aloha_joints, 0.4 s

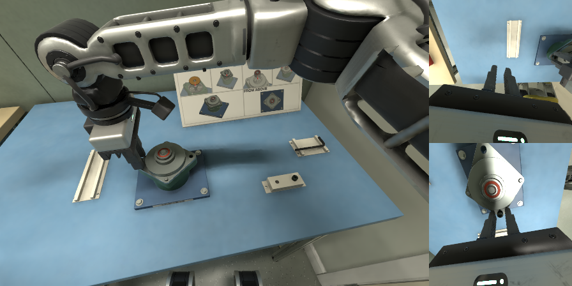R joints 102 -14 -96 80 -77 84 -8, 336 157 98, 0 0 -100, -98 -18 0, 20. L joints 114 81 -83 117 109 -116 35, 318 362 225, 0 0 -100, -8 -100 0, 17. Torso joints 380. Base. Camera 118 -1 391, 66 0 -75, -1 -100 0
[1.997, 1.415, -1.449, 2.035, 1.894, -2.016, 0.617, 0.15, 1.786, -0.248, -1.668, 1.388, -1.340, 1.465, -0.134, 0.19, 0.380, 0.000, 0.000, 0.000]

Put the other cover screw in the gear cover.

[1.997, 1.414, -1.449, 2.035, 1.895, -2.016, 0.618, 0.15, 1.839, -0.201, -1.614, 1.429, -1.300, 1.514, -0.131, 0.23, 0.380, 0.000, 0.000, 0.000]
